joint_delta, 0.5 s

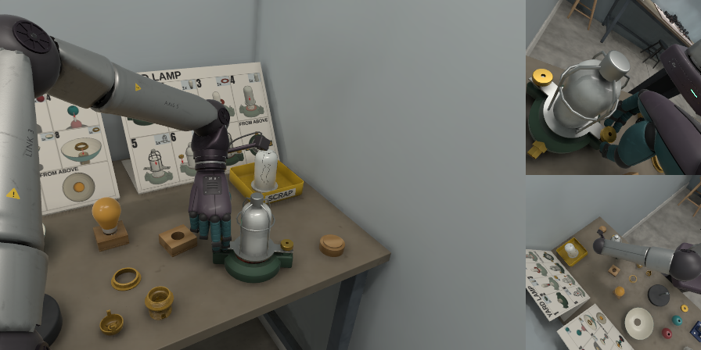R joints -43 58 -48 79 19 89 138, 501 60 58, 0 0 -100, -80 -60 0, 21, tips 15 25 125, 24 61 126, 6 60 126, -10 40 66, -21 39 60. Torso joints 587. Camera 7 -278 558, 77 39 -50, 48 -87 6

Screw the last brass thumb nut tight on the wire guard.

R500500500500500500500483t502526492i498487496m500488494r500500495l501500495
